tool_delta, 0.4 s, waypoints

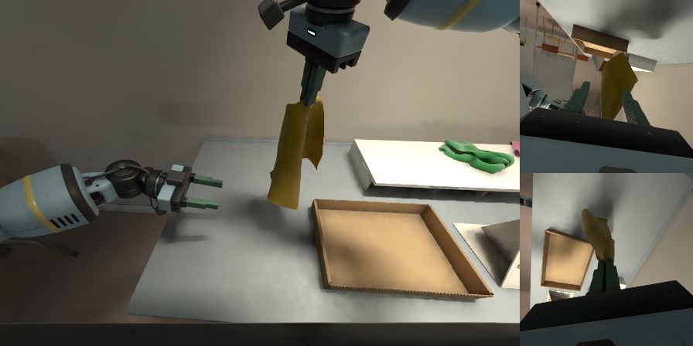R 92 149 348, 0 99 17, -52 -15 84, 2. L -113 376 292, 96 26 0, 0 0 100, 58. Base. Head 0 46. Camera 572, 0 72 70, 100 0 0

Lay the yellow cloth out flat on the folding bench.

R502506500500500475498 L498503507500500500503 B500500500
